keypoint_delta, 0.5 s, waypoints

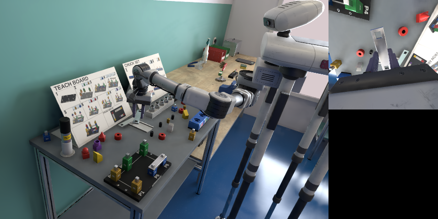R -60 557 970, 0 100 1, -100 0 7, 27. Base. Camera 1579, 6 47 88, 99 -12 0

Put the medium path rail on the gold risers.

R495502319471500513530500485 B500500500
